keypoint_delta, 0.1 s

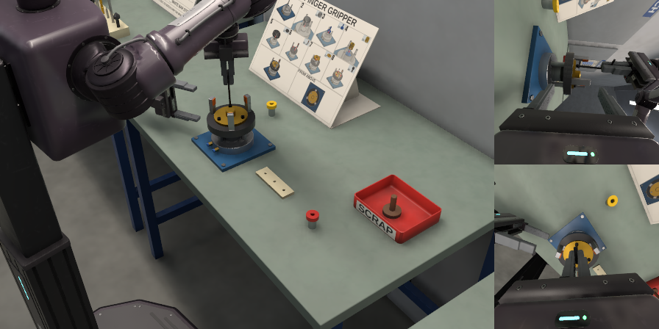R -83 777 1322, 0 100 0, 100 0 2, 4. L -185 856 1336, 89 0 -46, 0 -100 0, 86. Base. Camera 963, -3 63 78, 100 4 0

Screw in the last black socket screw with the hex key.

R503501500506499509493499491 L500500500
